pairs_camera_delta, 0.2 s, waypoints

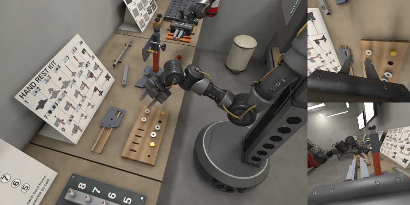R 114 -323 982, -34 72 -61, -94 -27 21, 10. L -35 -3 889, -53 54 66, 71 71 -1, 36. Base. Camera 771, 1 -64 -77

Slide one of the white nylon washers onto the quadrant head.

R: position x=+0 y=+0 z=+0 grip=+1 | L: position x=+0 y=+10 z=+5 rotation rx=+1.5 ry=+6.1 rz=-8.3 | base forward=+0 left=+0 turn_left=+0.0
